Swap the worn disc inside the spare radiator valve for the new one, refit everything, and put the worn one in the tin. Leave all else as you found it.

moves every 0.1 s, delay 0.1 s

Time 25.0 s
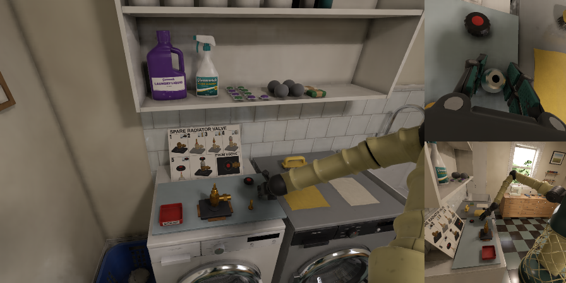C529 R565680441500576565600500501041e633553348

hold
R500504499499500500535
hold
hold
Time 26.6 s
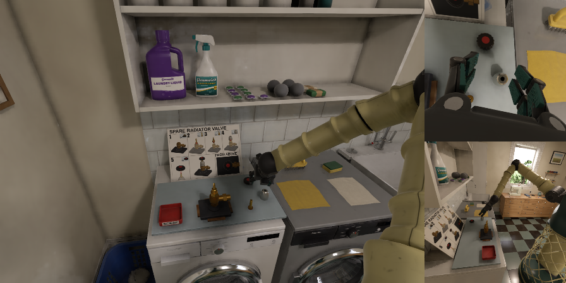C529 R554658437508583555599501485070e617526349

R457476485485520504500
R457478486485520505500
R459481486485520506497
R460484487485520508495
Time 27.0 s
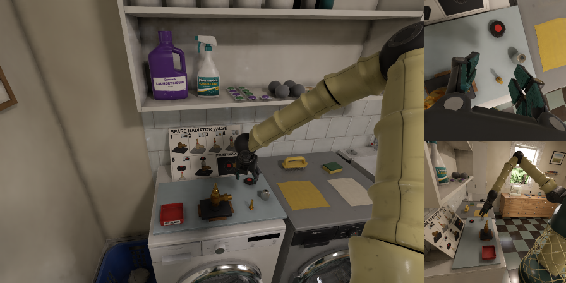C529 R537647432516593533590500456065e599513355

R457484487486520509500
R454483485487519510500
R451484484489518510500
R455489485491515508500
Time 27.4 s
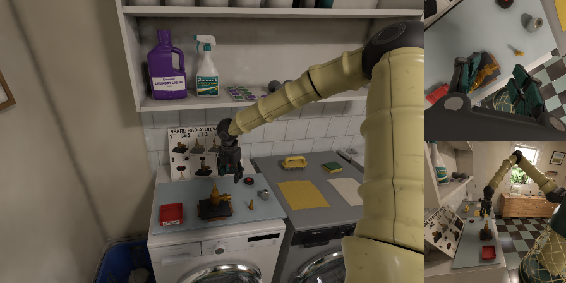C529 R518640425509599510573500432062e591513358

R460497487493512507500
R471506491496508506500
R485513495498504503500
R495513497
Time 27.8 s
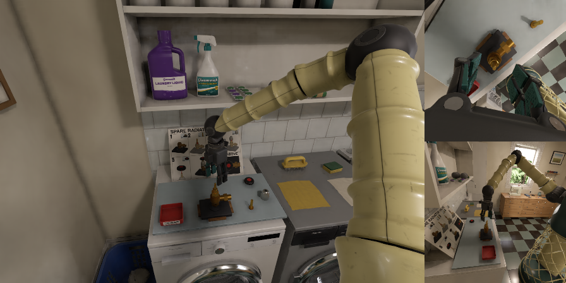C529 R504639421501600501562500421062e585514362

R498507499499501501500
hold
hold
R500499499
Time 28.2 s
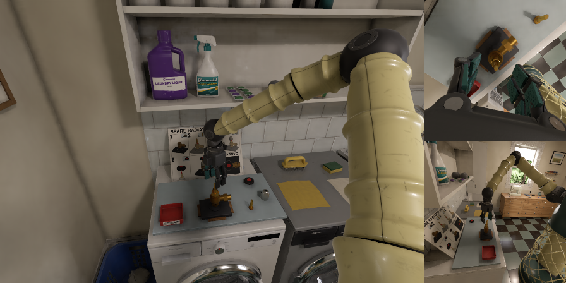C529 R502642421500600500560500420062e583516364

R500505499
R500517499
R499527500
R499532500
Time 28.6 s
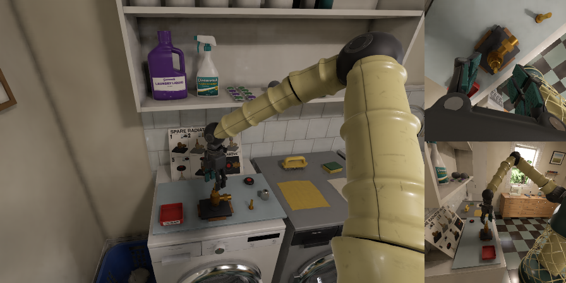C529 R503647420500600500560500420062e582517365

R500530499
R500522498
R499512499
hold
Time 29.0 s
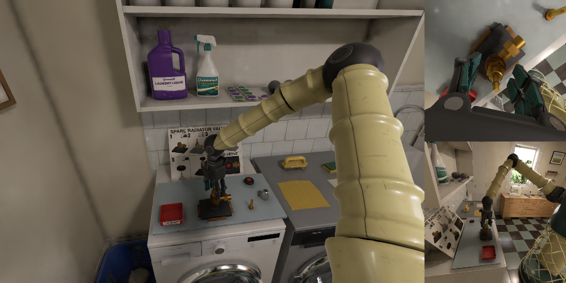C529 R502659420500600499560499420062e578522370

hold
R500499499500499500460
R500499499500499500460
R500500500500500500460
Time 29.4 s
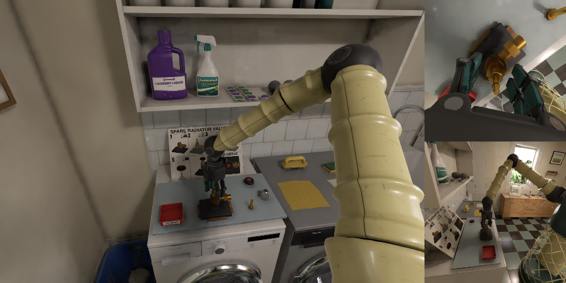C529 R502659420500600500561499421050e578523370

R500500500501500500461
R499500500
R499500500500501500500
hold
hold
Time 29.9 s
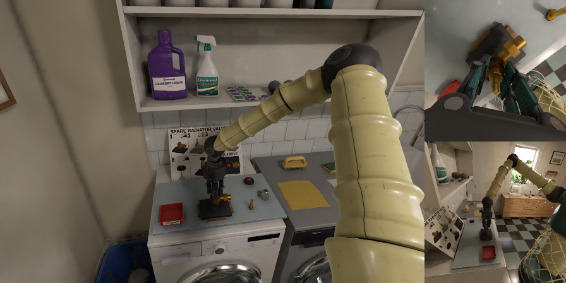C529 R502659420500600500561500421030e578523370

R499499500500478500500
R499498500500455500500
R499497500500447500500
R499496500499447500500
